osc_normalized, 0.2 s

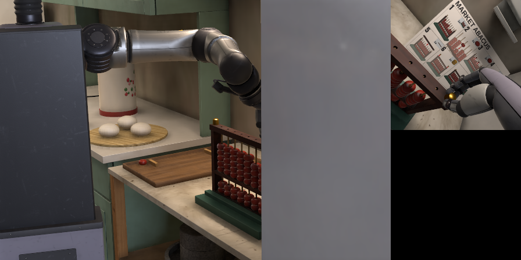R -217 -519 226, -1 0 -100, 27 -96 0, 7, tips 12 29 105, 20 48 105, 5 49 105, -8 36 47. Base. Camera -1583 -54 628, 95 -20 -25, -21 -98 -3

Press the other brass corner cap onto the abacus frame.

[-0.002, 0.002, 0.022, 0.000, 0.000, 0.000, 1.00, -0.005, -0.026, 0.008, 0.005, 0.016, 0.006, 0.001, 0.012, 0.006, 0.000, 0.000, 0.000, 0.000, 0.000, 0.000]
